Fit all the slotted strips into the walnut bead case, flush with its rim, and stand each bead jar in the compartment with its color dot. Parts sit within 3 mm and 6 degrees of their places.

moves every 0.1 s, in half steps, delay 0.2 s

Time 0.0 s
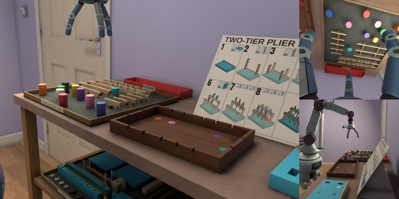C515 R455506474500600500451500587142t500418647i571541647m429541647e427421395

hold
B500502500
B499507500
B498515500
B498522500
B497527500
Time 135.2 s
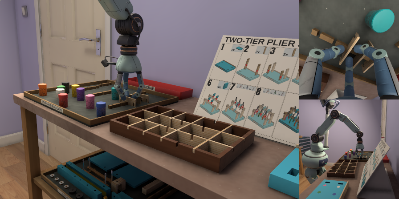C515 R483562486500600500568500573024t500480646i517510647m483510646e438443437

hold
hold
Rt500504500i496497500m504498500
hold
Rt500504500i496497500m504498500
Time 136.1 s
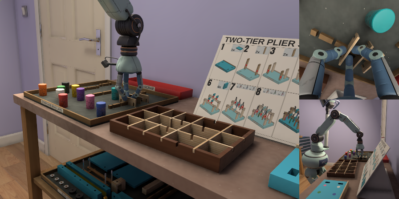C515 R483562486500600500568500573010t500486646i511506647m489507647e438443437

Rt500499500i495497500m505497500
Ri500499499m505497499
Rt500502499i498498499
Rt500513495i488493493m510494494
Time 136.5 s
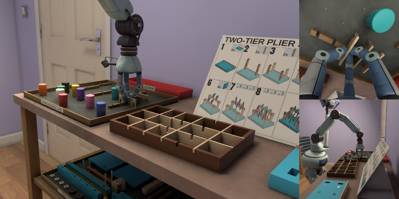C515 R483562486500600500568500573005t500486647i507505648m492505647e438443437

Rt500520490i477487484m520488484
Rt500525485i471483475m527483475
Rm526484477
Ri473483476
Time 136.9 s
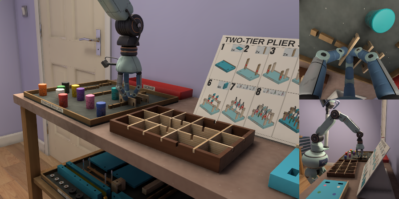C515 R483562486500600500568500573000t500489646i505504646m495504646e438443437

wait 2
R500496500
R500492500
R500486500
R500480500
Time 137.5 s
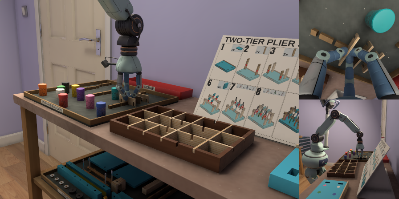C515 R483562486500600500568500573000t500489646i505504646m495504646e438443437

R500468500
R502458499
R509448487501504502500
R516442469501512502500
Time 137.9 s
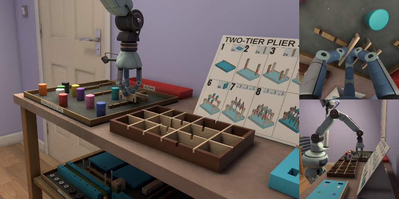C515 R483556486500600500568500573000t500489646i505504646m495504646e436440435

R525458456500520500500
R530478449498526501500
R529492447498530501500
R527498451498532501500
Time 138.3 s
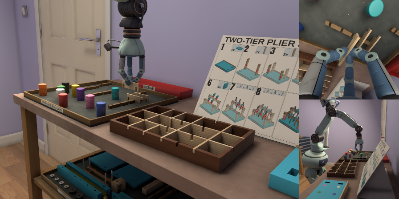C515 R487546479500600500576500565000t500489646i505504646m495504646e435435428

R527500451500534500500
R527500452500534500500
R526502453497532499500
R525502452497532499500
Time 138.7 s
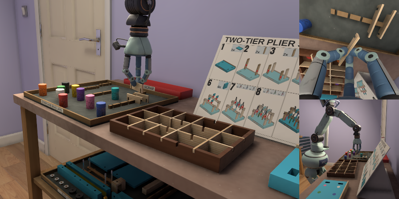C515 R493546467499600500590501545000t500489646i505504646m495504646e436434424

R525500452500532500500
R527500452500534500500
R529502452498534501500
R530502453498532501500
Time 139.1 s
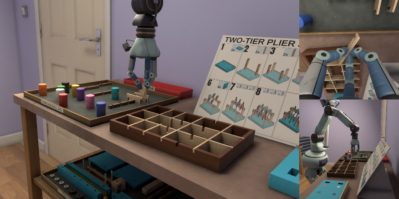C515 R499546457499600500598501521000t500489646i505504646m495504646e438434420

R528502454500532500500
R525502452500532500500
R527502451500532500500
R527502452499534498500
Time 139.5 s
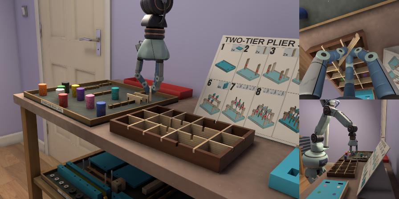C515 R505546446498600500600502496000t500489646i505504646m495504646e441435416

R527502452497532499500
R527502452498532501500
R527500452500532500500
R527500451500532500500
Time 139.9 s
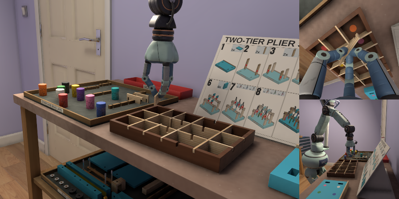C515 R511547435498600500596502471000t500489646i505504646m495504646e444436413

R525500452500534500500
R523502457500532500500
R522506460500528500500
R519512463500520500500
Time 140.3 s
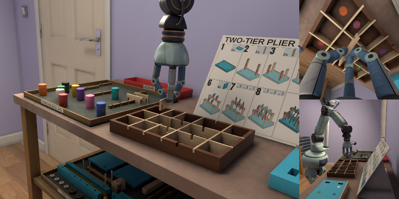C515 R517547425498600501585502448000t500489646i505504646m495504646e447437409

R514520470499512498500
R510524479
R505522488
R503518496
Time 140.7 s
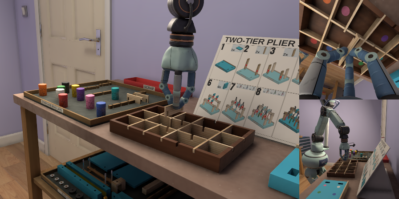C515 R520550418498600501578502437000t500489646i505504646m495504646e450439406

R500514500
R498510501
R500506500
hold
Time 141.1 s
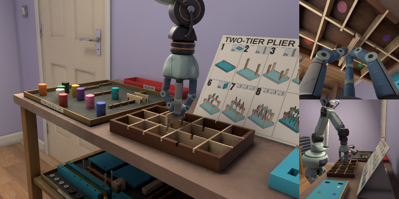C515 R521554417499600501578502437000t500489646i505504646m495504646e452440406

R500502500
R500500500501500502500
R500500500
hold
